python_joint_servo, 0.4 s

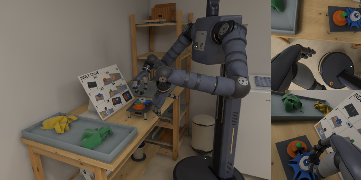R joints 32 26 -51 114 21 -79 56, 493 -31 984, -3 22 -98, 99 13 0, 23, tips 16 28 124, 24 65 125, 7 65 125, -10 42 56, -22 42 50. L joints 25 45 -20 96 78 -101 25, 424 265 999, -68 -35 -64, -73 27 63, 96, tips 15 12 123, 21 -106 124, 4 -106 125, -13 -107 122, -28 -104 102. Torso joints 826. Base. Camera 749 1161 1375, -17 -94 -30, -98 19 -5
right.servo_j([0.556, 0.445, -0.891, 1.990, 0.363, -1.380, 0.972])
right.gripper.move(0.023)
right.move_thumb(0.016, 0.028, 0.124)
right.move_index(0.024, 0.065, 0.125)
right.move_middle(0.007, 0.065, 0.125)
right.move_ring(-0.010, 0.042, 0.056)
right.move_little(-0.022, 0.042, 0.050)
left.servo_j([0.438, 0.790, -0.342, 1.670, 1.359, -1.755, 0.443])
left.gripper.move(0.096)
left.move_thumb(0.015, 0.012, 0.123)
left.move_index(0.021, -0.106, 0.124)
left.move_middle(0.004, -0.106, 0.125)
left.move_ring(-0.013, -0.107, 0.122)
left.move_little(-0.028, -0.104, 0.102)
torso.move(0.826)
base.move(0.000, 0.000, 0.000)

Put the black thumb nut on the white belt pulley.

right.servo_j([0.549, 0.439, -0.902, 1.979, 0.357, -1.350, 0.959])
right.gripper.move(0.008)
right.move_thumb(0.016, 0.042, 0.120)
right.move_index(0.023, 0.057, 0.123)
right.move_middle(0.006, 0.058, 0.122)
right.move_ring(-0.011, 0.043, 0.056)
right.move_little(-0.021, 0.041, 0.051)
